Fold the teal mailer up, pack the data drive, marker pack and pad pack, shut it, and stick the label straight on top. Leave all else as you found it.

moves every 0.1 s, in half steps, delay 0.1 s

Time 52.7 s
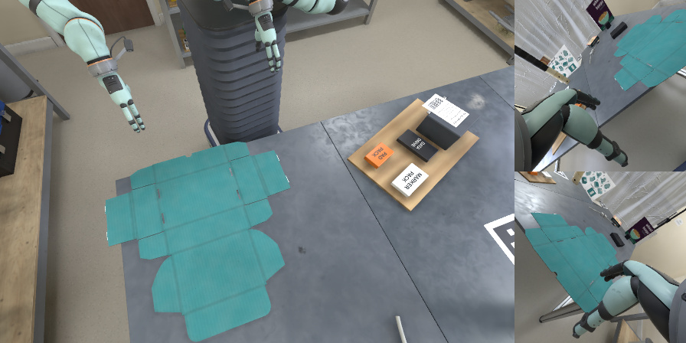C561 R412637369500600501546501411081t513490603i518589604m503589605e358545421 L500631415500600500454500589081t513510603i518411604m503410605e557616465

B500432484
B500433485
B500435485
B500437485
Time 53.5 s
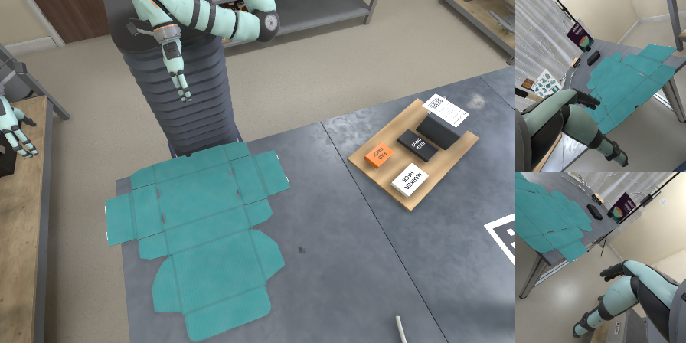C561 R350637352500600501537501407081t513490603i518589604m503589605e300545408 L443631389500600500463500593081t513510603i518411604m503410605e503616433

B500454489
B500458490
B500462491
B500467492
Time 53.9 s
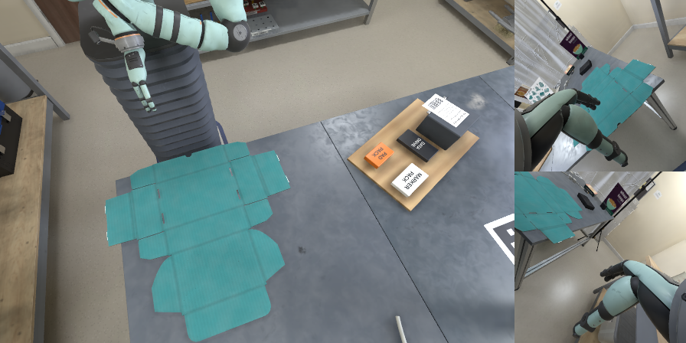C561 R328637347500600501534501406081t513490603i518589604m503589605e279545404 L422631381500600500466500594081t513510603i518411604m503410605e483616423

B500472493
B500477495
B500482496
B500487497
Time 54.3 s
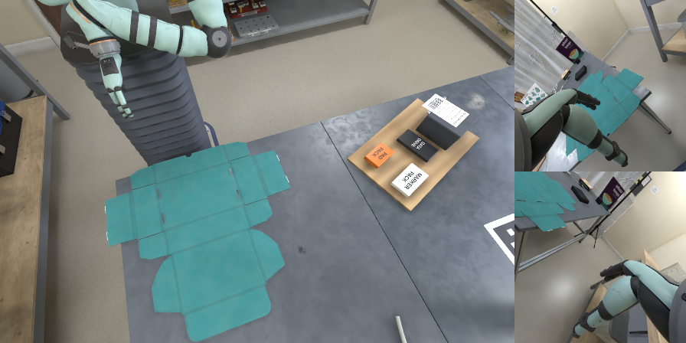C561 R315637344500600501532501405081t513490603i518589604m503589605e266545403 L409631377500600500468500595081t513510603i518411604m503410605e470616417

B500492498
hold
hold
hold
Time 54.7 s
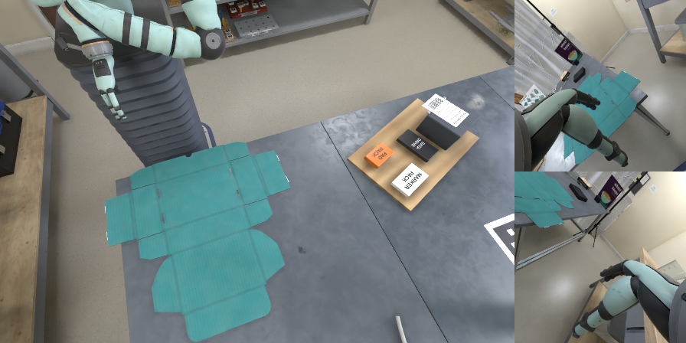C561 R312637344500600501532501405081t513490603i518589604m503589605e262545402 L406631376500600500468500595081t513510603i518411604m503410605e466616415

R501500502 L501502502e498500494
R499514502e496526509 L498512501e504504484
R500528500e494548516 L498526501e510514475
R502538499e496560516 L501538502e517516462
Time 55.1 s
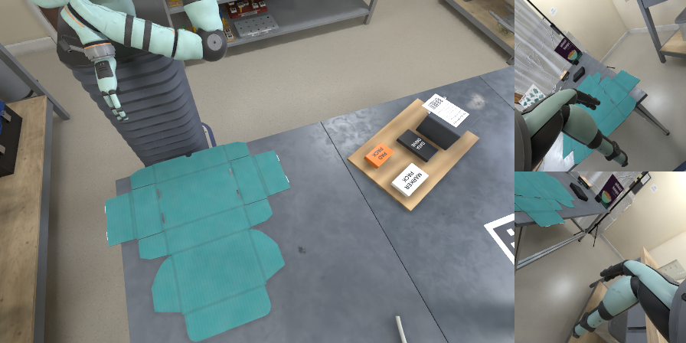C561 R312640344500600501532501405081t513490603i518589604m503589605e262547403 L406634376500600500468500595081t513510603i518411604m503410605e467616414

R502546501e496566516 L502548501e520510453
R502546501e497566513 L504548499e519510455
R502540501500500500500e499558511 L504542499502500501500e513510457
R502536501e500550508 L502536501e509510456
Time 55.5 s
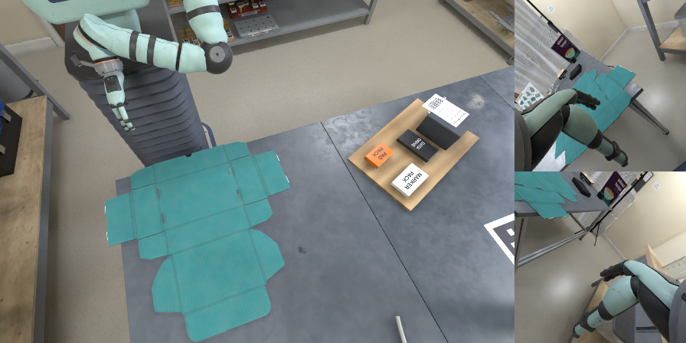C561 R312651344500600501532501405081t513490603i518589604m503589605e261562406 L406645376500600500468500595081t513510603i518411604m503410605e471620406

R501536504e500550508 L501534504e505512457
R501540504e501552510 L501538502e504514460
R501538502500500500500e501552510 L501538502e502514460
R501534502e501548510 L501534502e499512459
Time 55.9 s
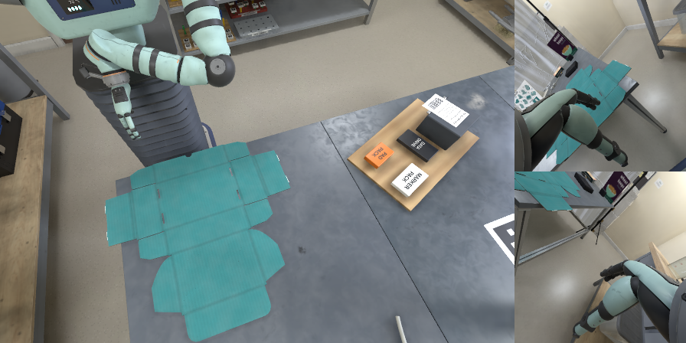C561 R312660344500600501532501405081t513490603i518589604m503589605e261573408 L406654376500600501468499595081t513510603i518411604m503410605e472623397

R501536502e501552512 L501536502e498514461
R501534502e501552512 L501534502e496514462
R501532502e504552514 L501534504e495514460
R501528504e504548515 L503530503e492508455
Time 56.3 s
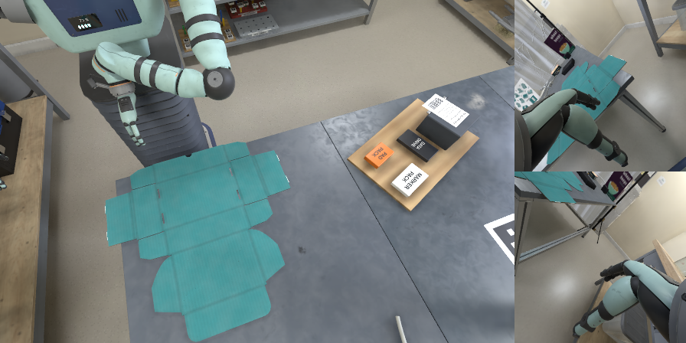C561 R312669344500600501532501405081t513490603i518589604m503589605e261584411 L406663376499600501468499595081t513510603i518411604m503410605e472626388

R503518503e504538515 L502518501499500498500e490498455
R502504501498500501500
hold
Le500498500
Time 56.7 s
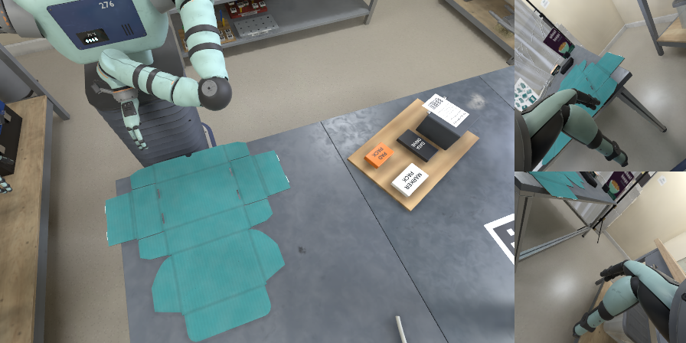C561 R312672344500600501532501405081t513490603i518589604m503589605e262592414 L407666376500600500468500595081t513510603i518411604m503410605e471626380

hold
hold
L500498500498500501500
L500498500
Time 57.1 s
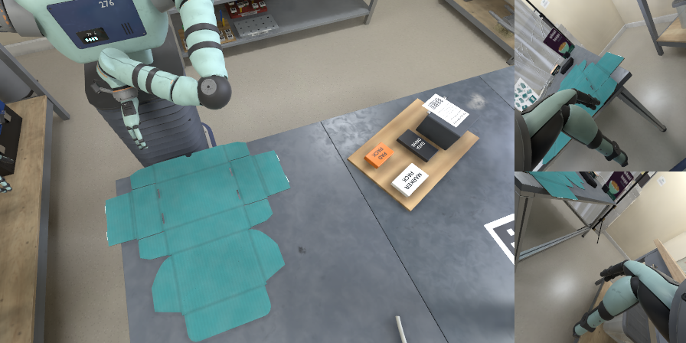C561 R312672344500600501532501405081t513490603i518589604m503589605e262592414 L407666376500600500468500595081t513510603i518411604m503410605e470626379

L500496494494502502500
L499492482490504503500
L498488471485506504500
R501498502 L498486461478508504500e516502506
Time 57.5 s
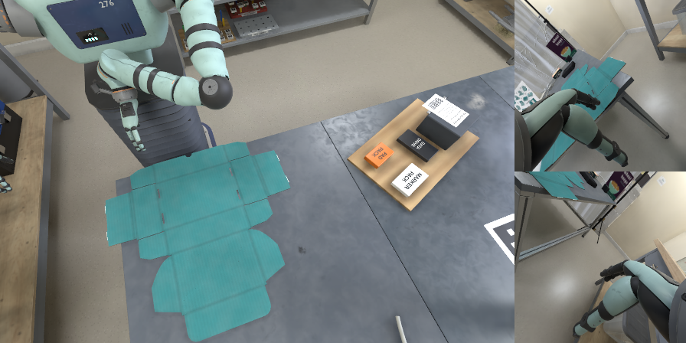C561 R312672344500600501532501405081t513490603i518589604m503589605e262592414 L406665373499600495470505595081t513510603i518411604m503410605e471626380

L497482451472510505500e518498505
L496474445467514507500
L495468441462516506500e526506512
L492462440458520507500e527500509
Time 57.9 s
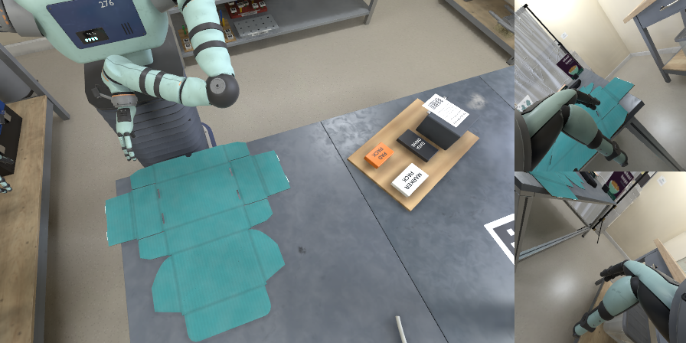C561 R312672344500600501532501405081t513490603i518589604m503589605e262592414 L405660360494596473478525594081t513510603i518411604m503410605e475626382

L490456441456524508500
L487450445454528506500
L485448452452532505500e537502521
L482448463451538503500e539502523
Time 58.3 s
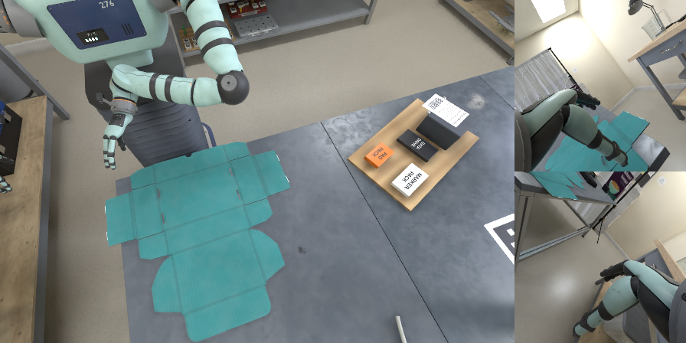C561 R312672344500600501532501405081t513490603i518589604m503589605e262592414 L402650346482582446494554584081t513510603i518411604m503410605e482626384

L479450477452542498500e542502524
L478458489455546495500e540500526
L478464502457552493500e543498530
L478472516463554493500e541500530
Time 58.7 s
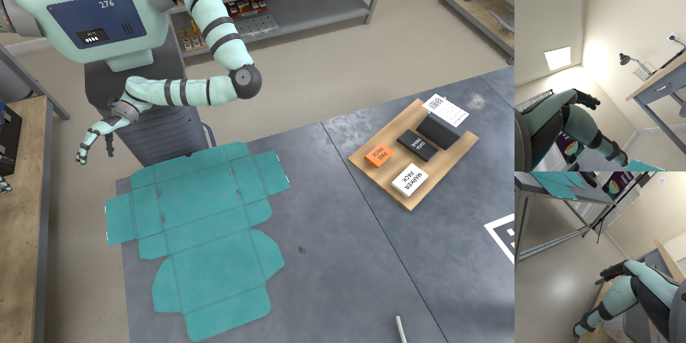C561 R312672344500600501532501405081t513490603i518589604m503589605e262592414 L396640341463561430520579558081t513510603i518411604m503410605e490626389

L480478524469554494500e537502529
L482482526474556495500e531504531
L490488525482554495500e527506530
L501494520494550491500e523510531
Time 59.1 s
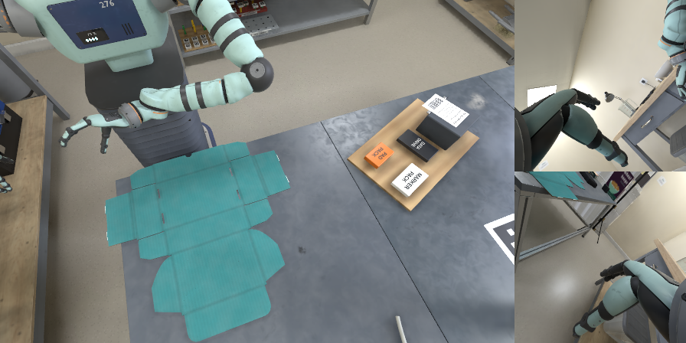C561 R312672344500600501532501405081t513490603i518589604m503589605e262592414 L391636345441549436540587530081t513510603i518411604m503410605e498626395

L515502508503542487500
L532514496513534480500
L548528485521522471500e512518528
L566540476526508466500e511514526
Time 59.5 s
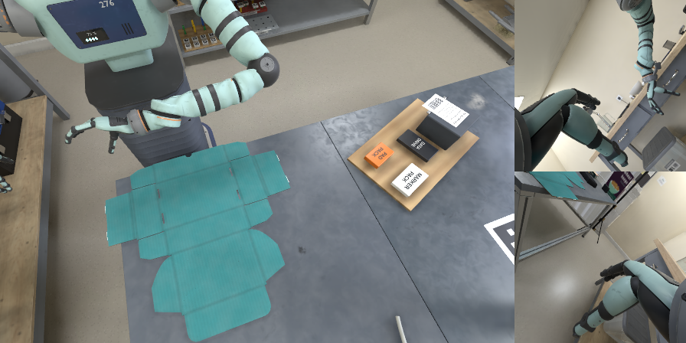C561 R312672344500600501532501405081t513490603i518589604m503589605e262592414 L395638346430560460559579516081t513510603i518411604m503410605e502628401

L582550467531496463500e511514526
L596552466535484460500e509510525
L609550465537474459500e510508522
L615546467535468462500e510506520
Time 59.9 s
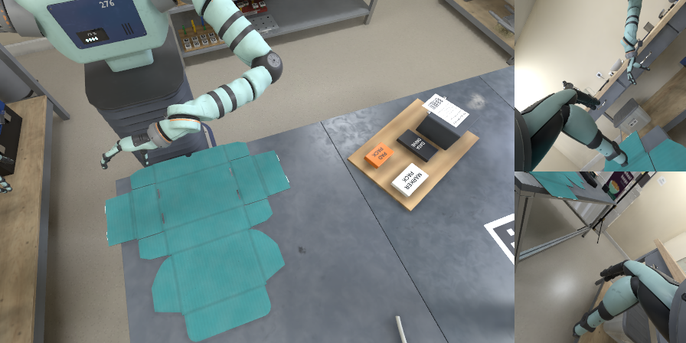C561 R312672344500600501532501405081t513490603i518589604m503589605e262592414 L415650339453585475576553537081t513510603i518411604m503410605e505631408

L616542471531464463500e507506519
L614534478529460467500e507504517
L608528485525460470500e506504515
L599520490522464475500e505504511
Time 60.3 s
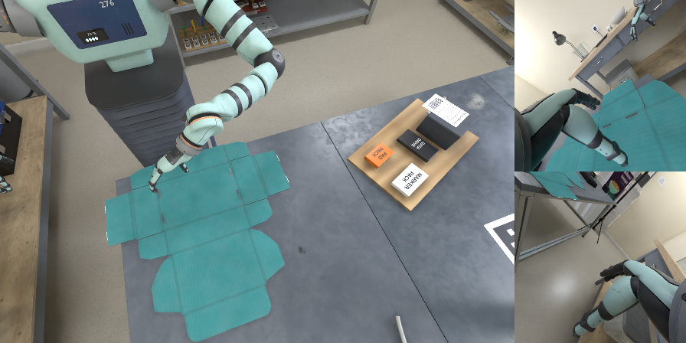C561 R312672344500600501532501405081t513490603i518589604m503589605e262592414 L442660333482598489570521568081t513510603i518411604m503410605e507633412

L583514494517468479500e505502509
L566510499512474482500e502502508
L548504502509480487500
L528500503504488493500e501500502
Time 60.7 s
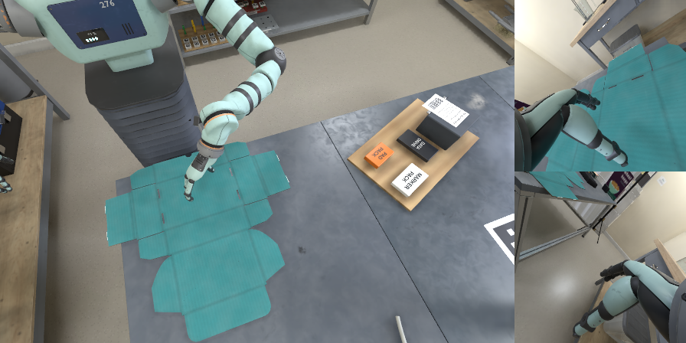C561 R312672344500600501532501405081t513490603i518589604m503589605e262592414 L460664332497600499554502584081t513510603i518411604m503410605e508634415

L511498501
L501498502
L499498502500500500500
hold
L501496502
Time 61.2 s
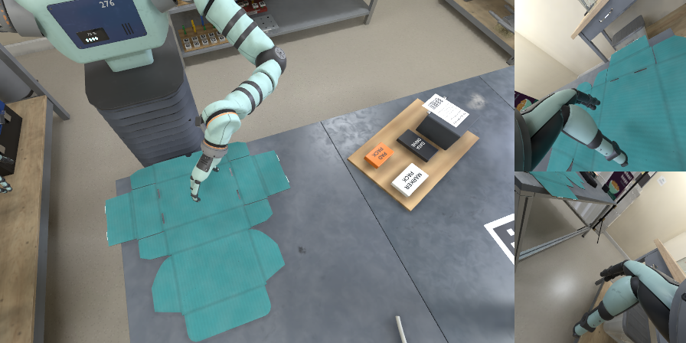C561 R312672344500600501532501405081t513490603i518589604m503589605e262592414 L462664332500600500551500586081t513510603i518411604m503410605e508634416

hold
hold
L499494504
hold
L501496502
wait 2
R518496504495494497500t500503501i500497501m500497500 L501500502t500497501i500503501m500503500
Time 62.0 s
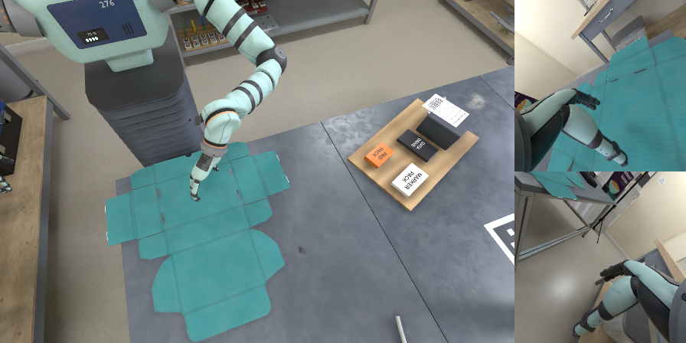C561 R312672344500600501532501405081t513490603i518589604m503589605e262592414 L462663332500600500551500586081t513510603i518411604m503410605e508633416

R533494506490488494500t500508501i500491501m500491500 L501502502t500492501i500509501m500509500
R537494507488484493500t500512501i500489501m500488500 L501504502t500488501i500511501m500512500
R539496506486484493500t500512500i500488500m500488500 L501504502t500488500i500512500m500512500
R541496506485484492500t500511500i500490500m500489500 L501504502t500489500i500511500m500512500
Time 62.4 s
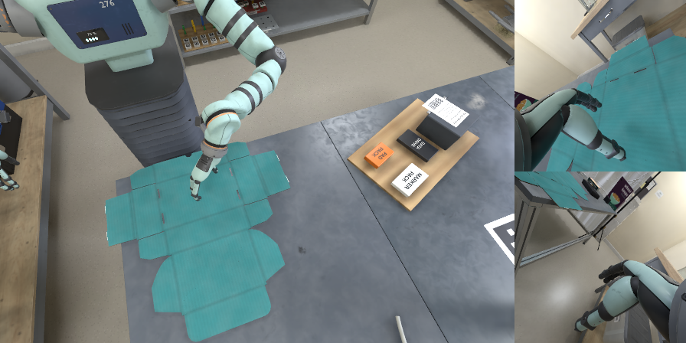C561 R318672344503600495539494408071t513497605i518580606m503582605e262596416 L462664332500600500551500586072t513503605i518420606m503418605e508634416

R541496507487484491500i500495500m500497500 L501506502t500497500i500502500m500502500
R542496511487482491500t500502500i500499500m500499500 L501506502t500484499i500510499m500506499
R547496512485482492500t500505500i500498500m500498500 L501506502t500497500i500503500m500503500
R549496514485482492500t501516498i500490499m500493499 L503506503t500487499i500508500m500505500
